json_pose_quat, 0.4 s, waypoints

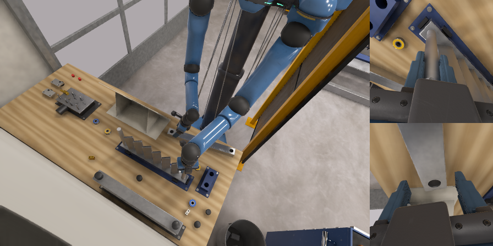R 386 -131 872, 7 -34 -94, 98 18 0, 74. L 630 47 994, 0 0 -100, 56 -83 0, 24. Base. Camera 925 110 1884, -51 -19 -84, -47 88 9
{"right": {"position": [0.386, -0.131, 0.872], "rotation": [0.135, 0.629, 0.757, -0.110], "gripper": 0.074}, "left": {"position": [0.630, 0.047, 0.994], "rotation": [0.001, 0.957, 0.291, -0.001], "gripper": 0.024}, "base": [0.000, 0.000, 0.000]}

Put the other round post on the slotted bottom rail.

{"right": {"rotation": [0.135, 0.629, 0.757, -0.109]}, "left": {"position": [0.630, 0.047, 0.989], "gripper": 0.010}}
